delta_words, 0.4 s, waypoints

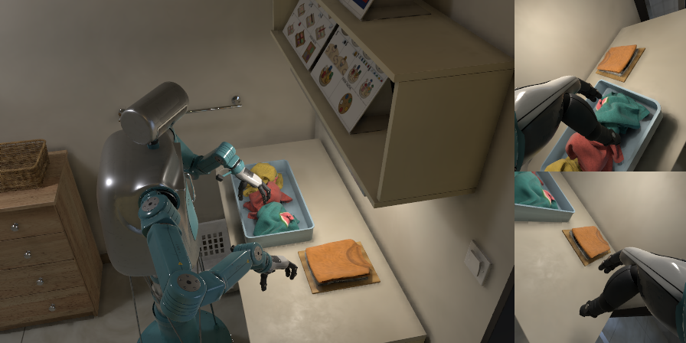R 25 1192 1003, 0 100 -1, 85 0 52, 83, tips 15 0 125, 21 95 126, 4 100 125. L -54 1187 1411, 0 100 0, -98 0 19, 83, tips 15 0 125, 21 -95 126, 4 -100 125. Base. Camera 1378, -2 60 80, 100 3 0

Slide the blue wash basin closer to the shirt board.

R up 3 away 67 ccw 14 close 7t500502500i500497500m500493500 L right 1 up 7 away 91 cw 14 close 7t500498500i500503500m500507500 B500500500
